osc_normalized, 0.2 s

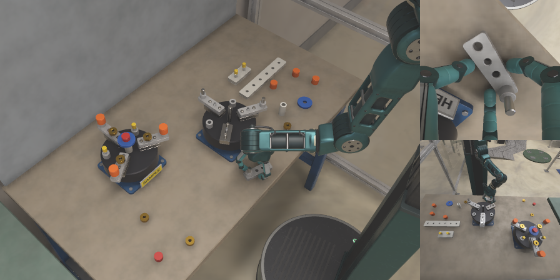R 354 47 18, 1 0 -100, 5 100 0, 48, tips 0 -32 152, 29 17 152, -28 16 152. Camera 120 824 1221, 28 -53 -80, -88 -48 1

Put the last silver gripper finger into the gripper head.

[0.000, 0.000, 0.000, 0.000, 0.000, 0.000, 0.44, 0.000, 0.016, 0.000, -0.016, -0.009, 0.000, 0.014, -0.008, 0.000]
